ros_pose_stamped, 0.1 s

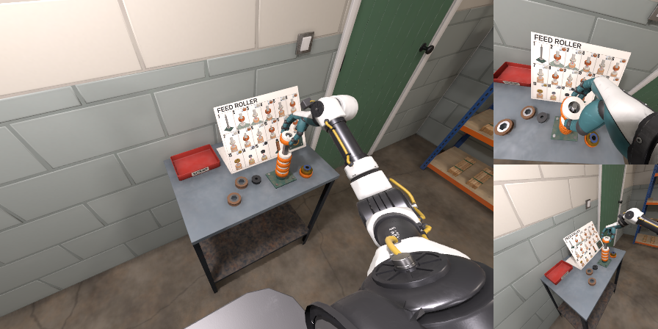R 556 -459 238, 10 41 -91, 97 -24 0, 50, tips 15 14 124, 24 79 125, 6 79 125, -10 42 56, -22 42 51. Base. Head -26 46. Camera 65 -42 753, 61 -30 -73, -45 -90 0
pose: {position: {x: 0.5559, y: -0.4588, z: 0.2384}, orientation: {x: -0.769, y: -0.602, z: -0.172, w: 0.133}}
gripper: {position: 0.0496}
thumb: {thumb_x: 0.0152, thumb_y: 0.0143, thumb_z: 0.1245}
index: {index_x: 0.0244, index_y: 0.0786, index_z: 0.1254}
middle: {middle_x: 0.0063, middle_y: 0.0792, middle_z: 0.1251}
ring: {ring_x: -0.0097, ring_y: 0.0421, ring_z: 0.0562}
little: {little_x: -0.0219, little_y: 0.0420, little_z: 0.0509}
base: {forward: 0.0000, left: 0.0000, turn_left: 0.000}
head: {pan: -0.462, tilt: 0.811}

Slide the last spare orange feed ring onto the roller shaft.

pose: {position: {x: 0.5566, y: -0.4587, z: 0.2254}, orientation: {x: -0.769, y: -0.602, z: -0.172, w: 0.133}}
gripper: {position: 0.0351}
thumb: {thumb_x: 0.0193, thumb_y: 0.0595, thumb_z: 0.1084}
index: {index_x: 0.0219, index_y: 0.0537, index_z: 0.1195}
middle: {middle_x: 0.0059, middle_y: 0.0560, middle_z: 0.1180}
ring: {ring_x: -0.0098, ring_y: 0.0423, ring_z: 0.0561}
little: {little_x: -0.0213, little_y: 0.0411, little_z: 0.0514}
base: {forward: 0.0001, left: -0.0002, turn_left: 0.000}
